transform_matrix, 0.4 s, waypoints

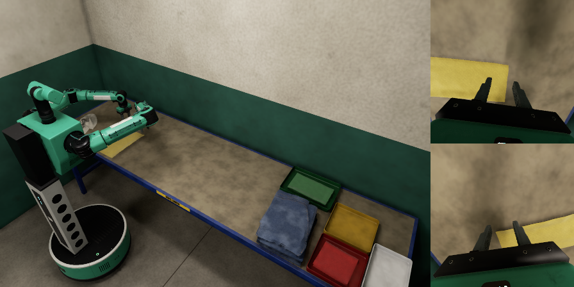R 636 -124 128, -1 0 -100, -100 10 1, 48. L 660 101 127, 0 0 -100, 100 -9 0, 48. Base. Camera -602 -1577 1470, 65 43 -63, 55 -84 0
right matrix: -0.098 -0.995 -0.007 0.636 -0.995 0.098 0.003 -0.124 -0.002 0.007 -1.000 0.128; gripper: 0.048
left matrix: 0.094 0.996 0.002 0.660 0.996 -0.094 0.002 0.101 0.002 0.001 -1.000 0.127; gripper: 0.048
base: 0.000 0.000 0.000

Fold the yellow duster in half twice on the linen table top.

right matrix: -0.005 -1.000 -0.001 0.658 -1.000 0.005 0.001 -0.119 -0.001 0.001 -1.000 0.128
left matrix: 0.007 1.000 0.000 0.657 1.000 -0.007 0.002 0.112 0.002 0.000 -1.000 0.127
